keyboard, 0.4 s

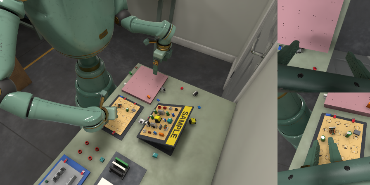R -121 724 474, 16 72 68, 99 -15 -9, 21. L 125 688 727, 0 100 0, 51 0 86, 110. Base. Camera 1585, 1 79 62, 100 -1 0

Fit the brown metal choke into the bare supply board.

R> d4 r2 w1 k3 q11 l10
